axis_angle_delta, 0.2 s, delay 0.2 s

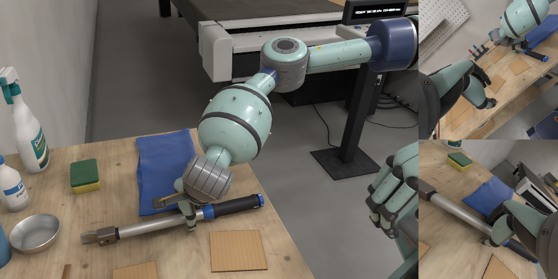R 636 -164 18, 1 -1 -100, 4 -100 1, 31, tips 15 24 125, 21 70 125, 4 70 126, -13 70 121. L 399 104 235, 0 0 -100, -98 17 1, 38, tips 15 -20 124, 21 -73 125, 4 -74 125, -13 -74 122. Camera 714 343 555, -20 -81 -55, -97 25 -1

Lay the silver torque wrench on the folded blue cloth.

right position: 0.0 0.0 0.0; gripper: 1.4; thumb: 0.0 1.0 0.0; index: 0.0 -0.7 0.0; middle: 0.0 -0.7 0.0; ring: 0.0 -0.7 0.0
left gripper: 3.8; thumb: 0.0 0.0 0.0; middle: 0.0 0.1 0.0; ring: 0.0 0.0 0.0
